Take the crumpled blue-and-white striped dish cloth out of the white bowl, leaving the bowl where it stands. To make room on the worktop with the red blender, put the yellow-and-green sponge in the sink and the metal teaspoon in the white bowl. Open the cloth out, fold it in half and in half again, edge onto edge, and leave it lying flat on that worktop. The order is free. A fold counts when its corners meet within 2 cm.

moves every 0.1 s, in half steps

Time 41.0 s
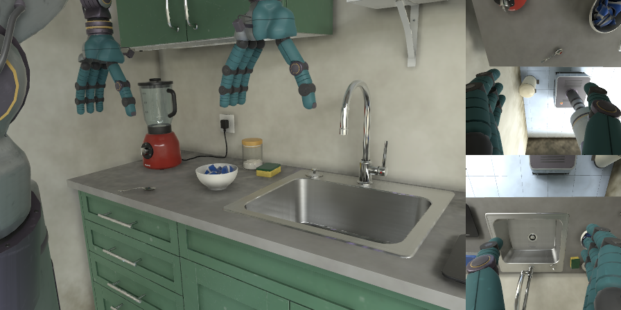C513 R521522499499600499422500563202t500381732i537616735m500616735r463616735e489408397 L395531572500600499577500437202t500620732i537383734m500383734r463383734e358399477

R499500497 L499500497
Li500497499r500497499
Li500483493r500483493
Li500472487r500472487
Li500463478r500463478
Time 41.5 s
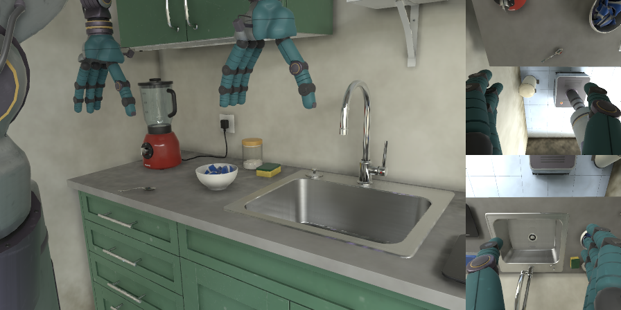C513 R521522499499600499422500563202t500381732i537616735m500616735r463616735e489408397 L395531572500600499577500437202t500620732i537361725m500383734r463361725e358399477

hold
Li500480485r500480485
hold
hold
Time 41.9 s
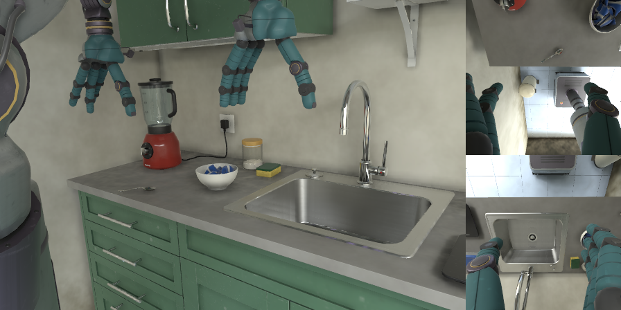C513 R521522499499600499422500563202t500381732i537616735m500616735r463616735e489408397 L395531572500600499577500437202t500620732i537336707m500383734r463336707e358399477

hold
Ri500504499r500504499
Ri500517493r500517493
Ri500528487r500528487
Ri500537478r500537478
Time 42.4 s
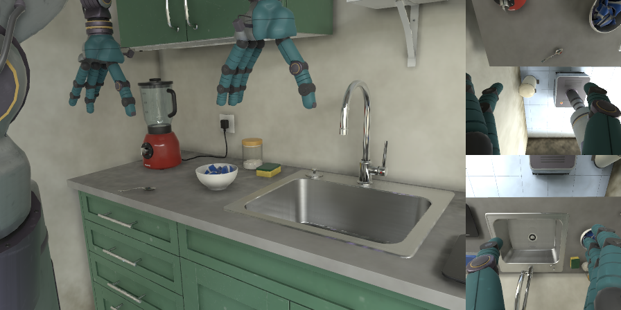C513 R521522499499600499422500563202t500381732i537632728m500616735r463632728e489408397 L395531572500600499577500437202t500619732i537335706m500383734r463335706e358399477

Ri500527482r500527482
Ri500519485r500519485
Ri500510492r500510492
hold
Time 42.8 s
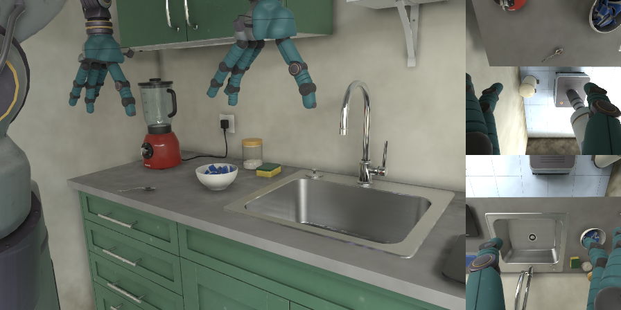C513 R521522499499600499422500563202t500380732i537662708m500616735r463662708e489408397 L395531572500600499577500437202t500619732i537335706m500383734r463335706e358399477

Rt500501500 Lm500501500
R501502491501504503500t500506500m500494500 L506502497502504501500t500494500m500506500
R503504483499508509500t500512500m500489500 L518504497503512499500t500488500m500512500
R510508471498514515500t500511500m500489500 L532508498504522500500t500489500m500512500
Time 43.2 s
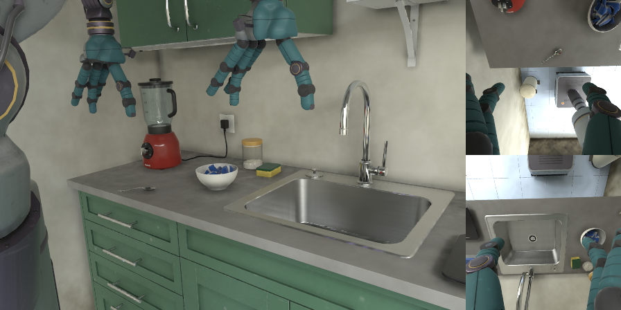C513 R521522498497600499424498565195t500387732i537664706m500610735r463664706e490408396 L396531572500600500575500433195t500613732i537335706m500390735r463335706e358399477

R513510461499520521500t500509499m500489499 L540512498506528501500t500491500m500511500
R515512455499524525500t500507499m500489499 L550512497506532501500t500493500m500511500
R516510454498526527500t500506500m500489500 L551512496507534500500t500494500m500511500
R514510453496528526500t500507500m500488500 L550512497508536498500t500494499m500511499
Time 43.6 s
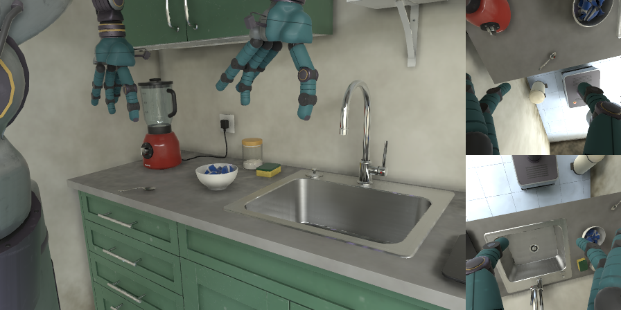C513 R523524490480598500437487577170t500397732i537664707m500595734r463664707e496410391 L406534572500600504556504418170t500603733i537335706m500405735r463335706e361400478

R514512453496526526500t500507500m500487500 L550514497507536500500t500493499m500511500
R514512453498526527500t500508500m500488500 L551512500507534500500t500492499m500512500
R514514453497526528500t500508500m500488500 L552512498507534500500t500491500m500513500
R512512452495526527500t500508499m500487500 L550512497508534498500t500491500m500512500
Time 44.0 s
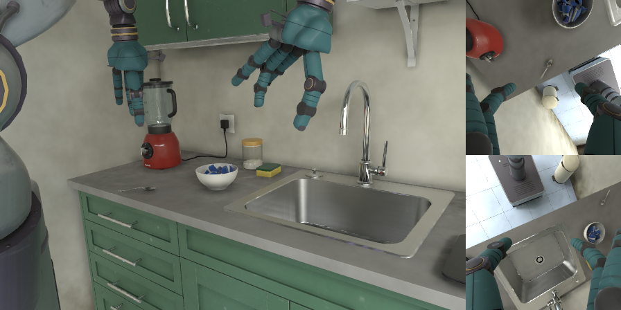C513 R526526481462592504458479588146t500406732i537664707m500580734r463664707e503413385 L418536573501600509531508405146t500594732i537335706m500420734r463336706e365401479

R512512452496524526500t500509499m500488500 L548512498508534498500t500491500m500512500
R512512452498524527500t500509500m500488500 L549512499508534498500t500491500m500512500
R511514453498526527500t500510500m500488500 L549514499507534500500t500490500m500512500
R511516453496526526500t500510500m500488500 L549514499505534499500t500490500m500512500
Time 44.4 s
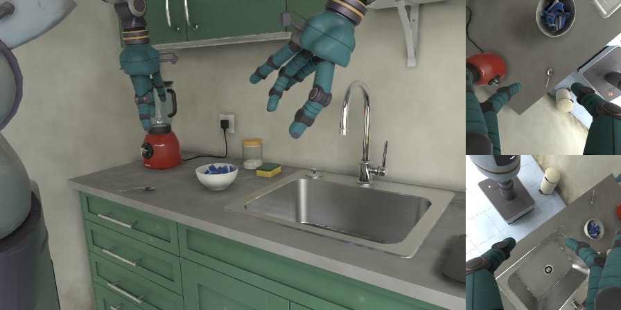C513 R528528471446584512480474595121t500416732i537664707m500565734r463664707e510417378 L429539573504599514505513401122t500584732i537335706m500434734r463336706e368403480

R511514453496526526500t500511500m500488500 L549514499506534497500t500489500m500510500
R510512452498524527500t500511500m500488500 L548512501508534498500t500489500m500505500
R511512451498524527500t500510500m500488500 L547514500508534498500t500490500m500504500
R511514451498526527500t500510500m500488500 L549514499508534498500t500490500m500502500
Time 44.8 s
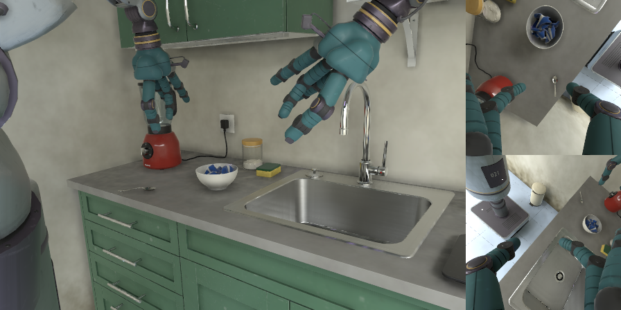C513 R531530461434572522504475597094t500428732i537664707m500551734r463664707e516420371 L441542573509598516478518404101t500572732i537336706m500443734r463336706e370405483

R510516452496526526500t500512500m500490500 L547516502507534500500t500488500
R508514451496524526500t500512500m500495500 L549516503509534501500t500495500
R510514452498524527500t500512500m500497500 L549518503509534501500t500495500i500502502m500510499r500502502
R508514451498524527500t500512500 L551520504511534502500i500501500m500501500r500501500
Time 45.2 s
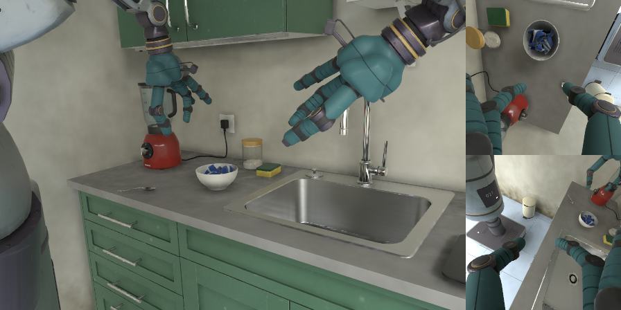C513 R533532452427559534528480594072t500441732i537664707m500542734r463664707e521424362 L452546574512598519452522415089t500563732i537336707m500446734r463336707e374409486

R508514451498524527500t500512500 L549520508511534502500t500495500m500498500
R507514453496526526500t500512500 L550524509511532502500i500498498r500498498
R507514453496526526500t500502499i500499500m500495499r500499500 L549526511512532503500i500496496r500496496
R507512453499524525500t500508498i500496504m500484496r500496504 L551526512514532504500t500498500i500496496r500496496
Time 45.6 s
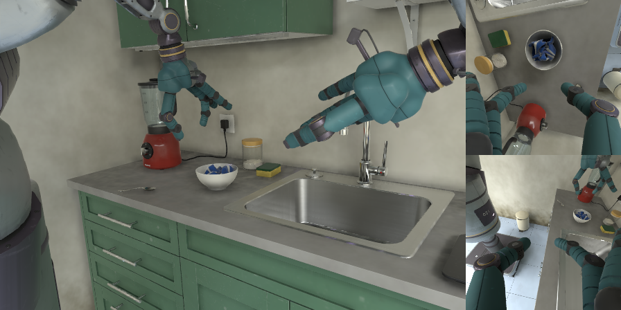C513 R535535443425546548549490586058t500453732i537664707m500540734r463664707e524427354 L464551577515596522431526432086t500559732i537340711m500445734r463340711e380414489

R507514453499522525500t500504500i500501499m500501500r500501499 L550528513516532505500i500494494r500494494
R504512463498518520500t500508499i500497502m500493499r500497502 L550528513516532505500i500496496r500496496
R502508473498514515500t500501501i500502498m500509502r500502498 L550530513516532505500i500496496r500496496
R497504485499508509500 L549530515516532505500i500496496r500496496
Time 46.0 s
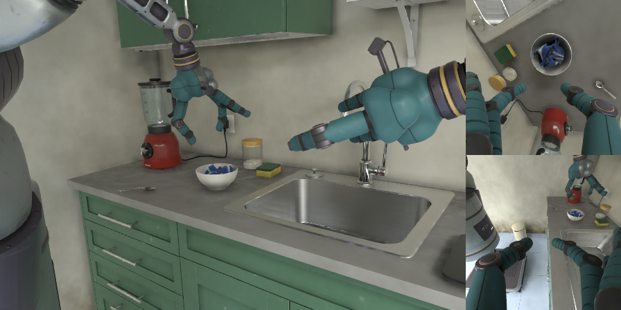C513 R537536435427535559563499578046t500459731i537661709m500533733r463661709e526430347 L475557580516595528415528455086t500558732i537343713m500445734r463343713e388420492

L551530516516532505500i500496496r500496496
L551530516516532505500i500496496r500496496
L551530516516532505500i500496496r500496496
R498500499 L549528515516532505500i500495496r500495496
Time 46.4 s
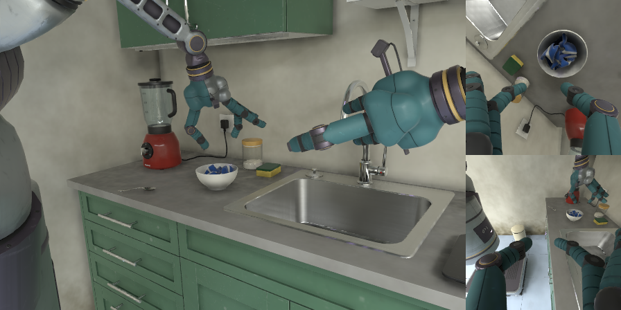C513 R537536434428534560564500577054t500457732i537664707m500540734r463664707e527430346 L487563584519593533405526480086t500558732i537347716m500445734r463347716e395427495

L549528515516532505500
L551530516516532505500
L551530516516532505500i500494494r500494494
L551530516516532505500i500494494r500494494
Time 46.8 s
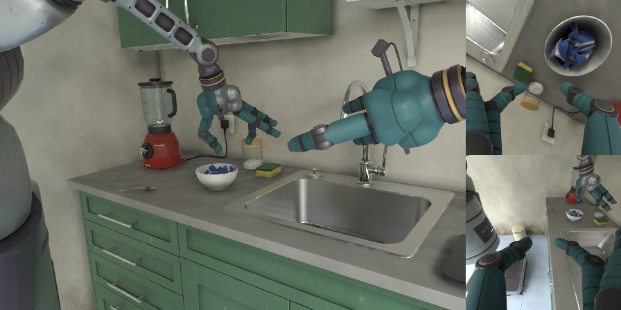C513 R537536434427534560563500577054t500457732i537664707m500540734r463664707e527430346 L499570588522590536403521507086t500558732i537341712m500445734r463341712e401436498

L549528515517532503500i500494494r500494494
L548530517517532503500i500496496r500496496
L548530517516532505500
L548530517516530505500
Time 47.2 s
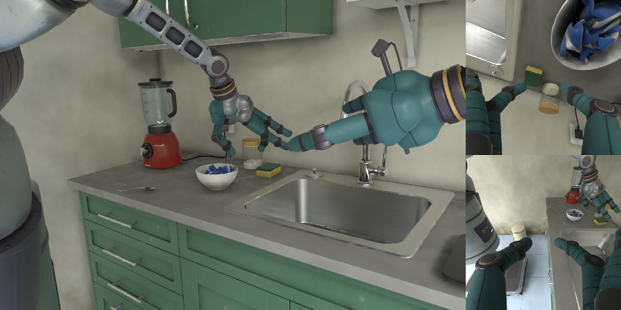C513 R537536434427534560563500577054t500457732i537664707m500540734r463664707e527430346 L510576592527588539407514533086t500558732i537344714m500445734r463344714e407446501

L545528518517530503500i500492493r500492493
L539522513513526501500
L526516511509518501500
L515508506507510500500i500494494r500494495
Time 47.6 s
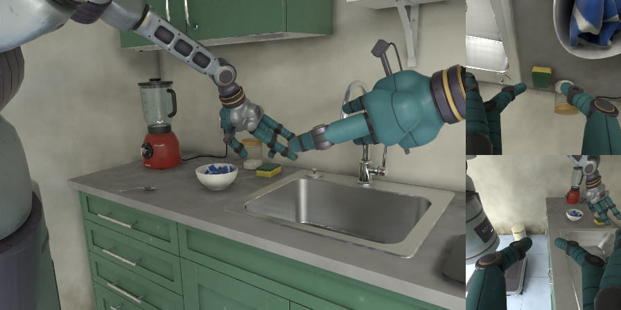C513 R537536434427534560563500577054t500457732i537664707m500540734r463664707e527430346 L519581595532586541415507551086t500558732i537339710m500445734r463339710e410454503

L503504502i500496496
Li500496496r500498498
Li500494495
hold
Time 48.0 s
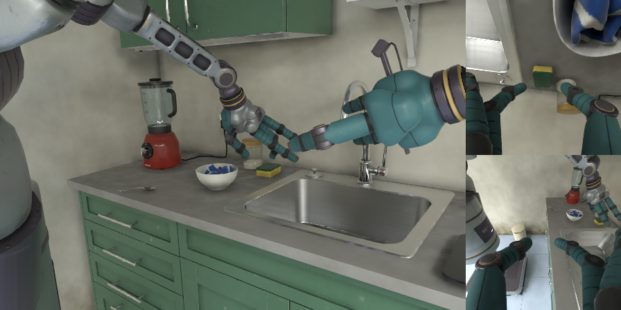C513 R537536434427534560563500577054t500457732i537664707m500540734r463664707e527430346 L520581595533585542415506553086t500558732i537339709m500445734r463336707e411454503

Li500497497
hold
R494502499 L497500498
hold
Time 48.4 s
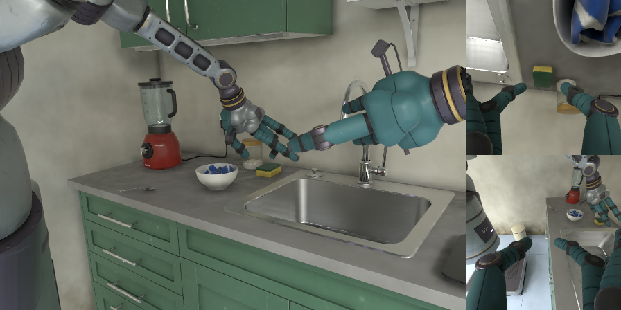C513 R537537434427534560563500577054t500457732i537664707m500540734r463664707e527430346 L520581595533585542415507553086t500558732i537336707m500445734r463336707e411454503

hold
hold
Rt500503500m500498500 L503512506t500497500m500502500
Rt500509500m500492500 L511526516498502499500t500495499i500503502m500508499r500502502
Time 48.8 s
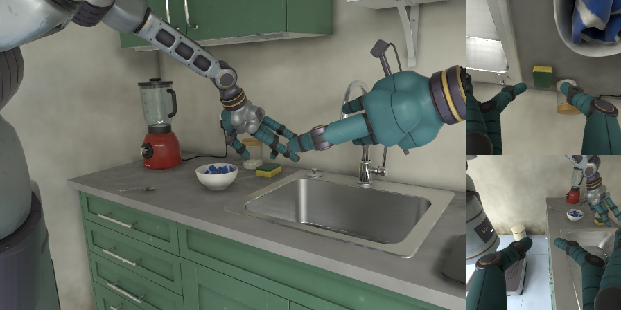C513 R537537434427534560563500577052t500458732i537664707m500539734r463664707e527430346 L521583596533585542416507553084t500557732i537336707m500445734r463336707e411455503

Rt500512500m500489500 L521542527t500498500i500501500m500502500r500500499
Rt500512500m500489500 L525550533501502498500t500494499i500502502m500508499r500502502
Rt500510500m500489500 L523552528501502498500t500501500i500498498m500498501r500499499
Rt500505499i500497502m500493498r500497502 L516546524t500501500
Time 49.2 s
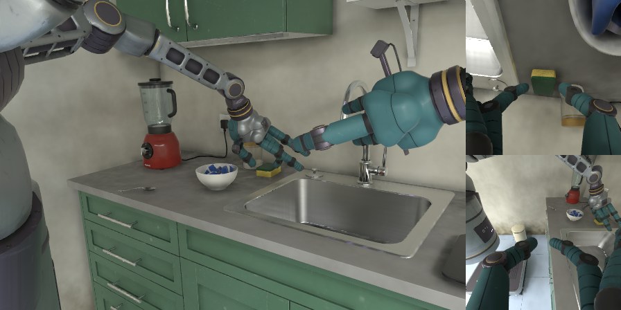C513 R537537434427534560563500577026t500472732i537664707m500526734r463664707e526430346 L526593602533586540416507554076t500554732i537337708m500450734r463337708e415472507

Rt500501500i500501500m500499500r500501500 L511538516
Rt500501500m500499500r500501500 L508528510r500497497
Rt500509497i500496504m500487496r500496504 L502514504i500499500
Rt500501501i500501500m500500501r500499500
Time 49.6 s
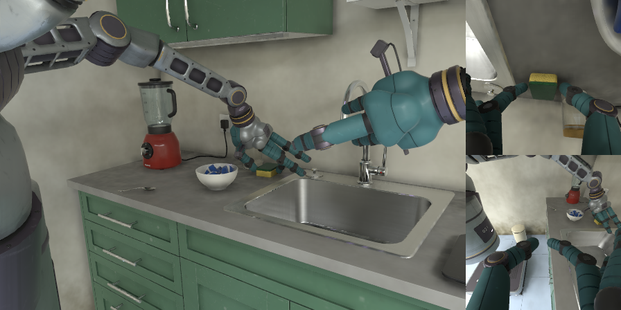C513 R537537434427534560563500577014t500476730i537662708m500518732r463660710e526430346 L528598604533585540416507554079t500555732i537335706m500448735r463339710e418480507

Rt500503499i500499501m500496499r500500499
Rt500509497i500494505m500488496r500500499
Rt500499501i500501499m500503502r500504497 Lt500498500m500503500r500497497
Rm500506503r500504497 Lt500492500m500509500
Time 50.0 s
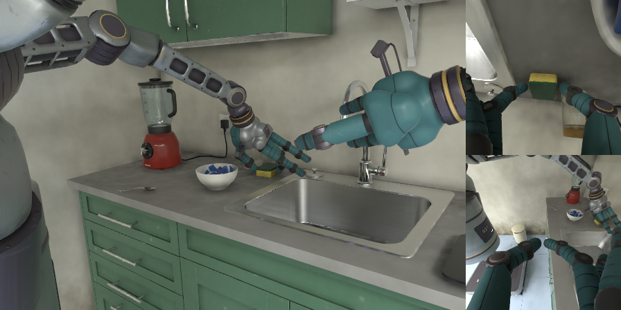C513 R537537434427534560563500577009t500479730i537661710m500516732r463655715e527430346 L528598604534585541416507554077t500555732i537336706m500449735r463340710e417479507

Lt500488500m500512500
Rr500506494 Lt500488500m500512500r500496496
Rr500506495 Lt500490500m500505500
Lt500495500m500505500
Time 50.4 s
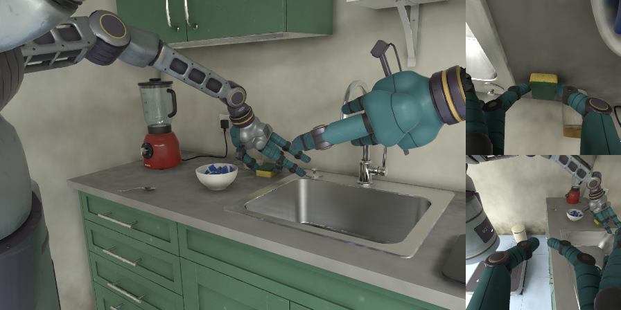C513 R537537434427534560563500577018t500475732i537664707m500522735r463663708e527430346 L528598604534585541416507554057t500543732i537336707m500459735r463341711e417479507

Lt500499500m500502499
Lt500492498i500503502m500515496r500497497
Lt500483495i500507506m500528491r500502501
Lt500476493i500510508m500536488r500507505
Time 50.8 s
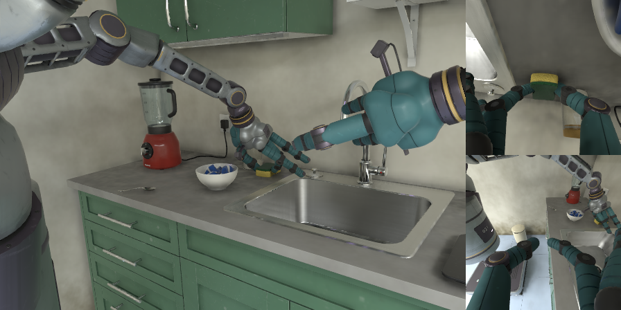C513 R537537434427534560563500577018t500475732i537664707m500522735r463665706e527430346 L528598604534585541416507554038t500537730i537340710m500471732r463346716e417479507

Lt500480494i500510508m500528490r500508506
Lt500487497i500510508m500515496r500506504
Lt500493499i500510507m500506499r500503502
Lt500497500i500511507m500502501r500501500
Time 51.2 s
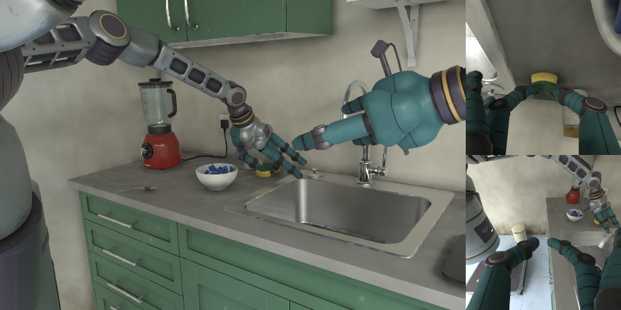C513 R537537434427534560563500577018t500475732i537664707m500522735r463665706e527430346 L528598604534585541416507554028t500532730i537353720m500476732r463361726e417479507

Lt500498501i500511507m500501501
Lt500498500i500511507m500501500
Lt500498500i500509505m500502500r500490494
Lt500498500i500502501m500502500r500487491
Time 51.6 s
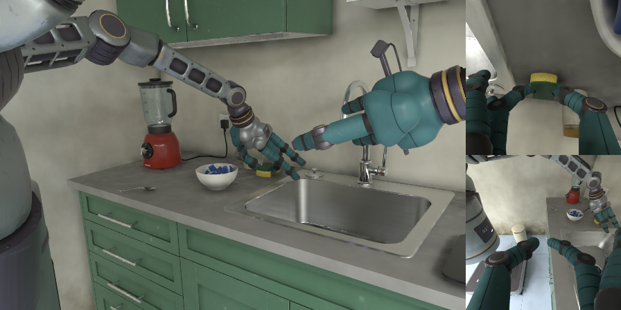C513 R537537434427534560563500577018t500475732i537664707m500522735r463665706e527430346 L528598604534585541416507554037t500535732i537366728m500470734r463363727e417479507

Li500495497m500502500r500485490
Li500489493r500486490
Lt500498499i500488492m500503499r500486490
L498500499i500488492r500490492
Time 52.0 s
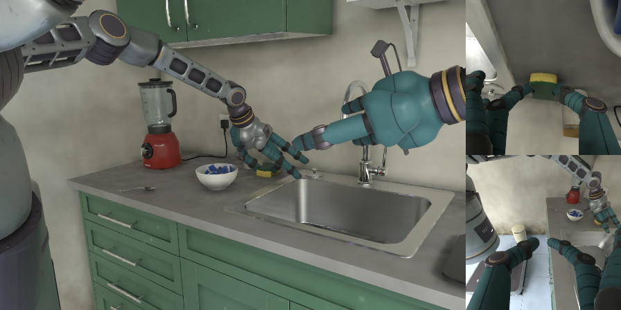C513 R537537434427534560563500577018t500475732i537664707m500522735r463665706e527430346 L528598604534585541416507554041t500537732i537355721m500467735r463348717e417479507

L495484492i500490493m500504499r500492493
L494464483i500491494m500504499r500494495
L501446463i500493495r500498498
L509442442500502500500i500495496r500499499
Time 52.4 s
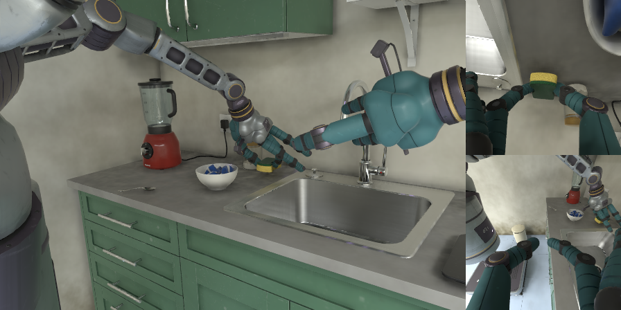C513 R537537434427534560563500577018t500475732i537664707m500522735r463664706e527430346 L528590599535584541417508555043t500537732i537343713m500466736r463342712e416470506

L527462427499504502500t500497500i500497497
L546486418499504502500r500498498e526476471
L556504412499504502500i500498498
L556508412499506502500i500498499
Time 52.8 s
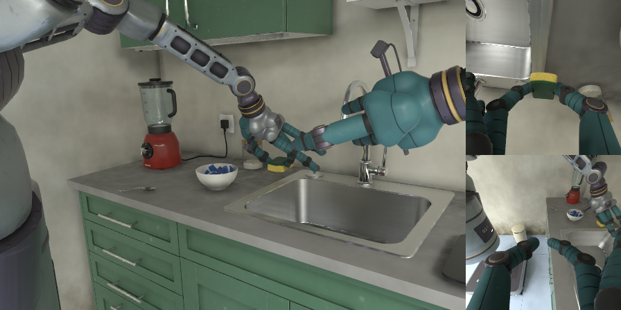C513 R537537434427534560563500577018t500475732i537664707m500522735r463664706e527430346 L539587581536584540419507558044t500538733i537341711m500466736r463341711e421461499

L556504412499506502500r500499499
L555504411500506500500r500499499
L554508413500506500500i500499499
L554512416500506500500
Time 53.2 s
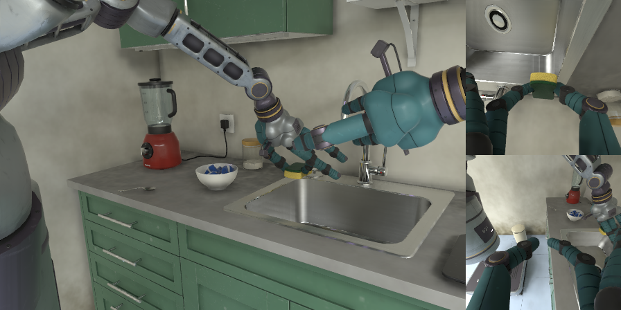C513 R537537434427534560563500577018t500475732i537664707m500522735r463664706e527430346 L551588562537584538421507561044t500538733i537339710m500466736r463340710e430459490

L549528425500506500500
L540548436r500499500
L523568458
L510580476
